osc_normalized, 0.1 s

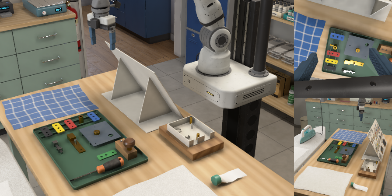R 561 -106 342, 1 0 -100, -32 95 0, 96. Base. Camera 1240 1314 933, -46 -75 -47, -84 54 -2

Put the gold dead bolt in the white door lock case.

[0.106, 0.068, -0.145, -0.002, 0.006, 0.005, -0.10, 0.000, 0.000, 0.000]
